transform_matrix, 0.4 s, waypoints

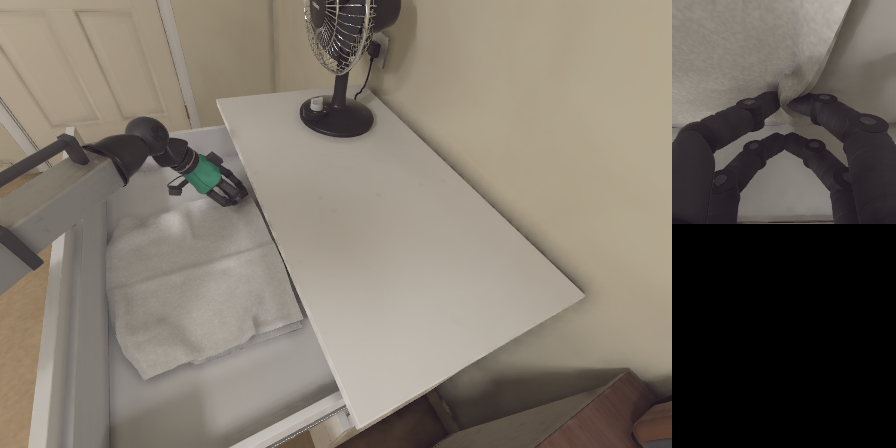R 608 -683 36, 0 -59 -81, 100 0 0, 3, tips 19 -9 146, 18 10 147, -18 5 147, -18 -6 147. Camera 13 -608 602, 55 -37 -75, -43 -89 12
matrix: -0.003 1.000 0.002 0.608 0.810 0.004 -0.586 -0.683 -0.586 -0.001 -0.810 0.036; gripper: 0.003; thumb: 0.019 -0.009 0.146; index: 0.018 0.010 0.147; middle: -0.018 0.005 0.147; ring: -0.018 -0.006 0.147

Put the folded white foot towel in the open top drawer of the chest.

matrix: -0.004 1.000 0.001 0.608 0.810 0.004 -0.586 -0.683 -0.586 -0.001 -0.810 0.036; gripper: 0.039; thumb: 0.019 -0.028 0.146; index: 0.018 0.028 0.146; middle: -0.018 0.027 0.146; ring: -0.018 -0.027 0.147
